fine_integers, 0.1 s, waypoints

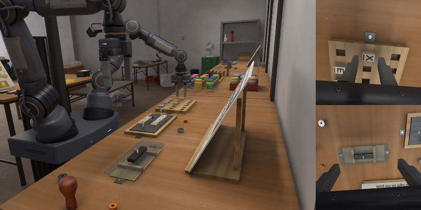R 422 -215 256, 0 0 -100, 0 100 0, 110. L 417 477 55, 0 0 -100, 100 -1 0, 36. Base. Camera 798 -829 361, -37 89 -26, 93 37 -4
42201,-21523,25550,-7,-31397,8,11000,41681,47725,5481,22337,22064,25,3591,0,0,0

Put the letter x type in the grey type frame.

42199,-21511,25555,-7,-31407,0,11000,41667,47734,4896,22435,22037,-73,3591,-31,31,4
